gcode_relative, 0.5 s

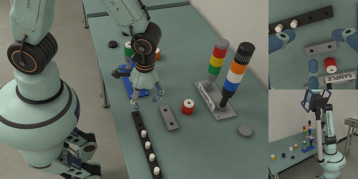R 305 -151 156, 0 1 -100, 70 71 1, 64, tips 0 -40 146, 35 20 146, -35 20 146. Base. Camera 134 -693 804, 17 66 -73, 97 -24 1

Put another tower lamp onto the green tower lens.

G91 G1 X-7.8 Y-50.3 Z-73.0 A0.0 B0.0 C0.0 S64.5
